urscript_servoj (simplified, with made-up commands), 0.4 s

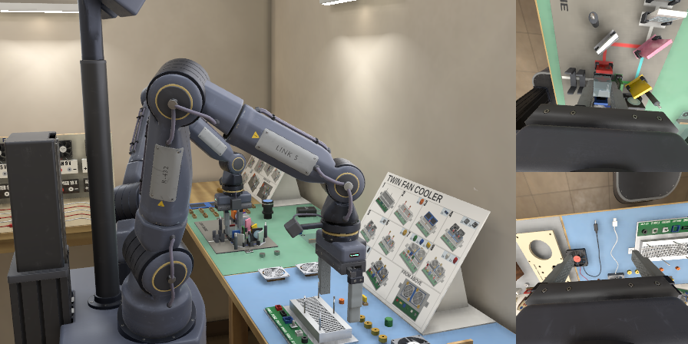R joints -14 6 -35 108 -18 61 -13, 360 -369 161, 0 0 -100, 0 100 0, 110. L joints 45 25 13 100 -31 47 -104, 386 461 36, 0 0 -100, 100 0 0, 29. Torso joints 470. Base. Camera -62 -1230 605, 29 93 -21, 95 -30 0
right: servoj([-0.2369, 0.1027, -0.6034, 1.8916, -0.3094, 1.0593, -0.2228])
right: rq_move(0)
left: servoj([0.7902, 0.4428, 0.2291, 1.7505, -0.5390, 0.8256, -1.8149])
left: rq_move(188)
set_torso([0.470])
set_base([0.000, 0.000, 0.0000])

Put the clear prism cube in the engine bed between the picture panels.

right: servoj([-0.2366, 0.1055, -0.6033, 1.8895, -0.3081, 1.0596, -0.2230])
left: servoj([0.7903, 0.4558, 0.2278, 1.7421, -0.5399, 0.8257, -1.8168])
left: rq_move(152)
